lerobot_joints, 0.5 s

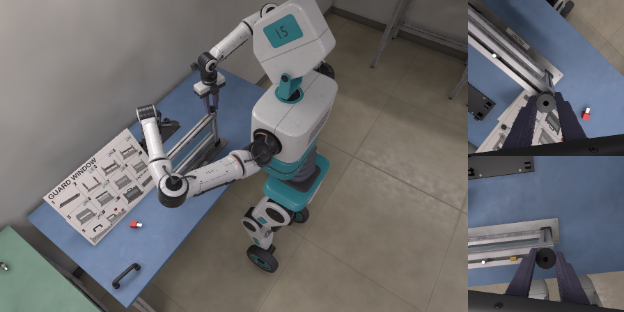R joints 126 2 -116 90 -51 70 87, 411 32 1023, 0 0 -100, -27 -96 0, 33. L joints 122 69 -112 107 -77 95 -94, 414 362 1024, 0 1 -100, -76 65 0, 32. Torso joints 369. Base. Camera -267 805 2116, 34 -46 -82, -82 -58 -1
{"right_j1.pos": 126.2, "right_j2.pos": 2.3, "right_j3.pos": -116.4, "right_j4.pos": 89.7, "right_j5.pos": -51.1, "right_j6.pos": 70.3, "right_j7.pos": 87.2, "right_grip.pos": 25, "left_j1.pos": 121.9, "left_j2.pos": 68.9, "left_j3.pos": -112.1, "left_j4.pos": 107.3, "left_j5.pos": -77.3, "left_j6.pos": 94.5, "left_j7.pos": -94.1, "left_grip.pos": 25, "t1.pos": 369.3, "forward.pos": 0.0, "left.pos": 0.0, "turn_left.pos": 0.0}

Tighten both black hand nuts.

{"right_j1.pos": 130.4, "right_j2.pos": -0.1, "right_j3.pos": -121.6, "right_j4.pos": 89.7, "right_j5.pos": -45.0, "right_j6.pos": 66.5, "right_j7.pos": 117.6, "right_grip.pos": 20, "left_j1.pos": 120.6, "left_j2.pos": 69.1, "left_j3.pos": -110.6, "left_j4.pos": 107.4, "left_j5.pos": -77.7, "left_j6.pos": 94.8, "left_j7.pos": -129.3, "left_grip.pos": 20, "t1.pos": 370.3, "forward.pos": 0.0, "left.pos": 0.0, "turn_left.pos": 0.0}
